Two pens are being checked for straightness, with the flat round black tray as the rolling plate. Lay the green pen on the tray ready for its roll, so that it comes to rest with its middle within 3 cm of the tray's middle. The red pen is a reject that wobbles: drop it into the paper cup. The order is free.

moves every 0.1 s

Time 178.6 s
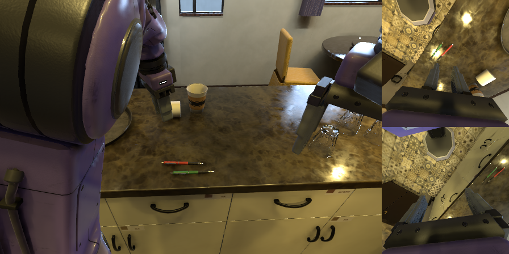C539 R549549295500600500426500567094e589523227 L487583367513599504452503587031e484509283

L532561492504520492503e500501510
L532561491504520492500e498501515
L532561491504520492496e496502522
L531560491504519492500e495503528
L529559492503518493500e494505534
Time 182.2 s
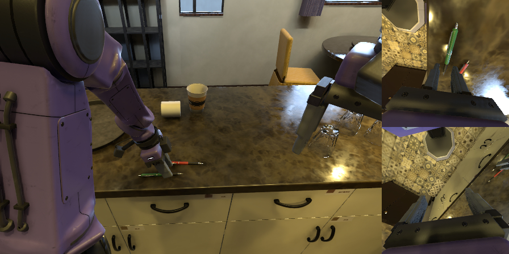C539 R549549295500600500426500567094e589523227 L485628358531595502494500600030e470511304

hold
hold
hold
hold
hold
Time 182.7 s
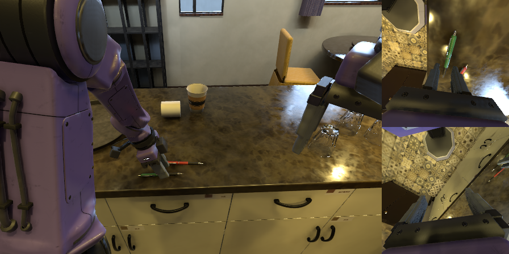C539 R549549295500600500426500567094e589523227 L483628358531595502494500600030e471511304

L499501499
L499503499500501500500
L499506499
L499507500500502500500
L499507500
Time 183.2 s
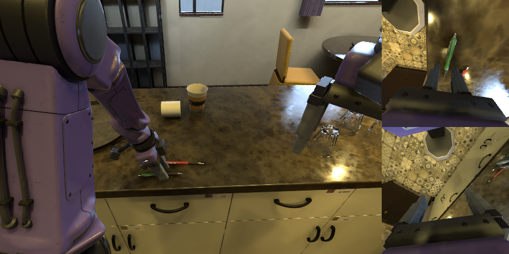C539 R549549295500600500426500567094e589523227 L483630358531595502495500600030e470511305

L499506500
L500506499
L500507499
L500507500
L500507500
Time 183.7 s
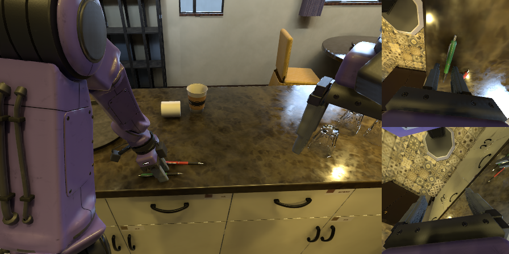C539 R549549295500600500426500567094e588524227 L482632358531595502496500600030e469512308

L500500500
hold
hold
hold
hold
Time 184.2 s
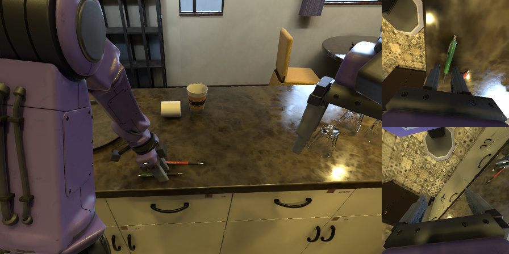C539 R549549295500600500426500567094e589523227 L482632358531595501496500600030e469512307

hold
L500500500500500500470
hold
hold
hold
hold
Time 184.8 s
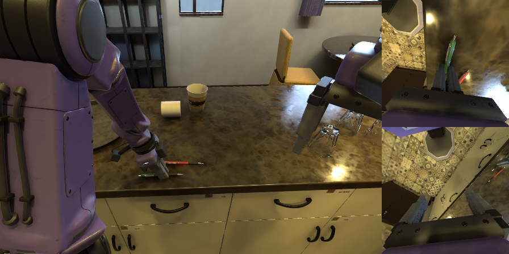C539 R549549295500600500426500567094e589523227 L482632358531595501496500600009e469512307

hold
L500496500
L500490501
L496482504500498500500e510496487
L489476509500496500500e517497486
L478474517500492500500e523501491
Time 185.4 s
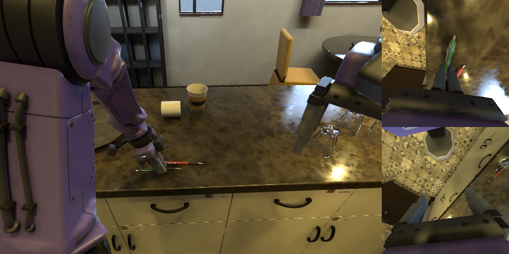C539 R549549295500600500426500567094e589523227 L480626360531595502492500600009e472511304

L469475526500488500500e523505501
L459480535500484500500e512508514
L452486540500482500500e498509523
L447492543500480500500e486510529
L445495543500480500500e481512531
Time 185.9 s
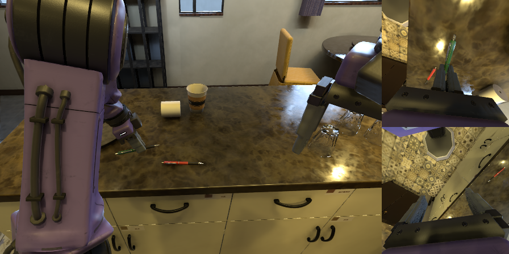C539 R549549295500600500426500567094e588523227 L463619373530595509471500596009e475514309

L445497544500479501500e479514532
L445499544501479501500e477517532
L445500544501479501500e476519532
L445500544501479501500e475522531
L445500544501479500500e474524530
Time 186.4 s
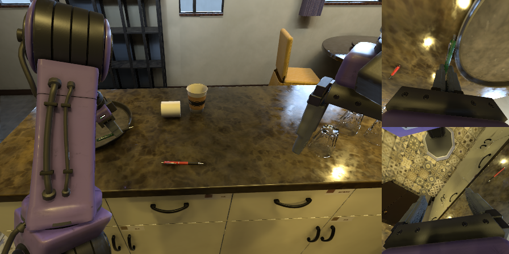C539 R549549295500600500426500567094e589523227 L439618392526595517443501582009e465522323

L445501544501479500500
L445503544501479500500
L445505544501480501500
L447509542501480501500
L450513539501481501500
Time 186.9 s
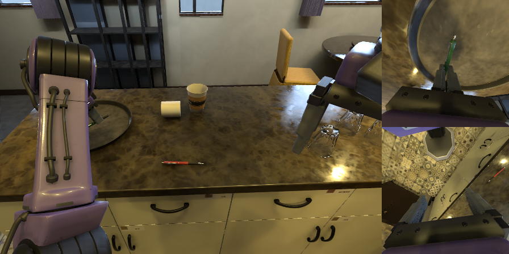C539 R549549295500600500426500567094e589523227 L413620413518595524419501559009e451535336

L458519532501484500500
L468524525501488500500
L481525516501492500500
L490523509
L497516503
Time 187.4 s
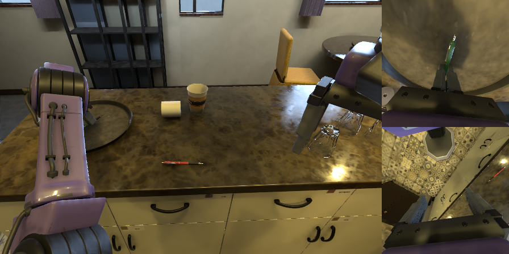C539 R549549295500600500426500567094e589523227 L401630421515595527411500546009e441551342

L500510500
L501504500
hold
hold
hold
L500500500500500500517
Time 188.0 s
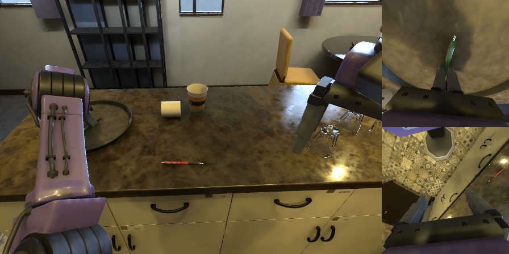C539 R549549295500600500426500567094e589523227 L401631422514595527411500546009e440552342

hold
hold
hold
L500498499500500500504
L500493499
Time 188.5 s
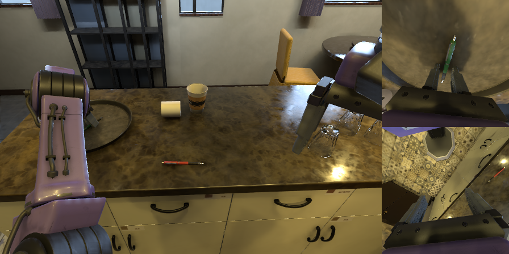C539 R549549295500600500426500567094e589523227 L401631422514595527411500546030e440552342

L502486498500500500507
L506477496500502500500
L516472491500506501503
L528471485499510502500e524468490
L540475477499514502500e533463486
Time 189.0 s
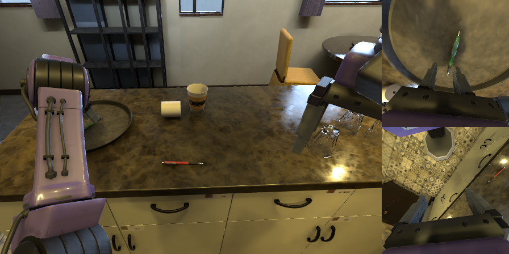C539 R549549295500600500426500567094e589523227 L406622419515595526414499551040e444544339

L550481470498518503500
L556487466498521503500
L560493464497523503500
L561497463497523503500e538472476
L561500462497524503500e538476476
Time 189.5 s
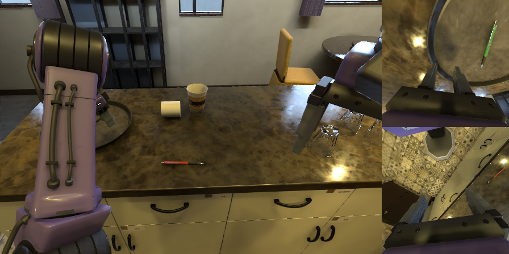C539 R549549295500600500426500567094e588523227 L429617405517597519433497574040e461528330

L561500463497524503500e538479475
L561501463497523503500e535482474
L561501463497523503500e533484472
L561502462497523503500e532486471
L561503463497524503500e531489471
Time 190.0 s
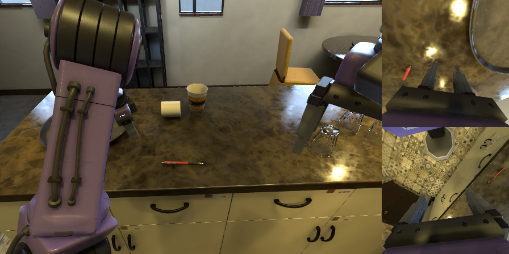C539 R549549295500600500426500567094e588523227 L453617391517598511460497591040e477520318

L560505463497523503500e529492472
L558510465497522503500e527495475
L554515467498521502500e524498479
L546520472498518502500e520502486
L535522478498514501500e515504494
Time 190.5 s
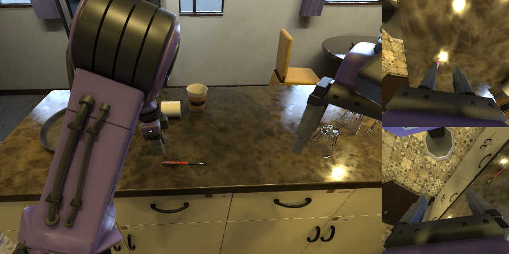C539 R549549295500600500426500567094e588523227 L480621375514599502495499600040e488518308

L522521486498509501500e510505501
L511517493e505504505
L504512498e501503505
Le500502503
hold
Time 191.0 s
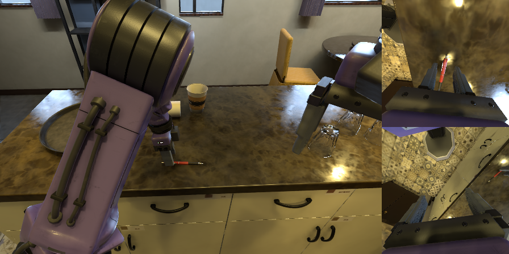C539 R549549295500600500426500567094e589523227 L486628371513599499503500600040e491519309

hold
L499502499
L499504498
L498508498
L498510497
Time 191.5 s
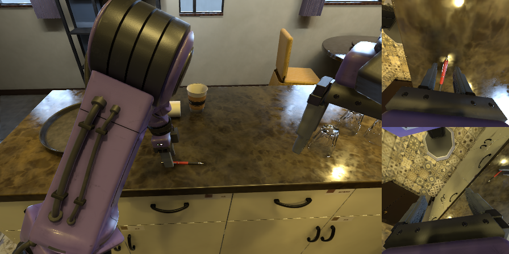C539 R549549295500600500426500567094e588523227 L486630371514599499502500600040e491520309

L497510497
L498508498
hold
hold
hold
L500500499500500500460
